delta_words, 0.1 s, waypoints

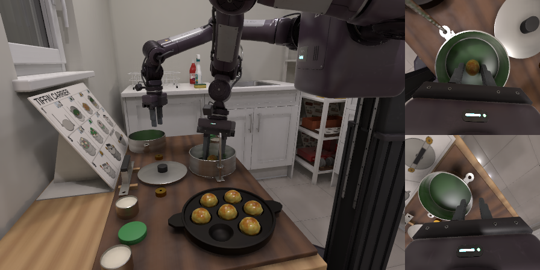R -196 241 915, 0 100 0, 43 0 90, 30. L 28 288 649, -12 96 -24, -88 1 47, 40. Base. Camera 1115, -1 31 95, 100 2 0

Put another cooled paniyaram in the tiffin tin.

R right 0 tipnear 1 L left 1 up 17 tipaway 0 B501500500
